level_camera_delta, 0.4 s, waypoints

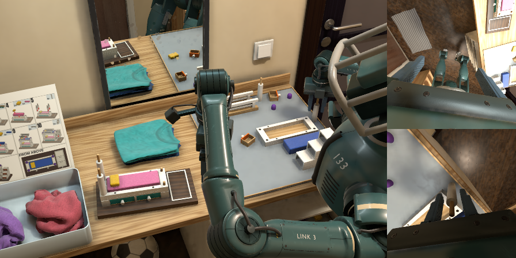R 445 1134 1430, 0 100 0, 98 0 -21, 36. L 29 771 787, 0 100 0, 21 0 98, 110. Base. Camera 1205, -1 65 76, 100 1 0

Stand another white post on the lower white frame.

R500500500500500500473 L500500500 B500500500
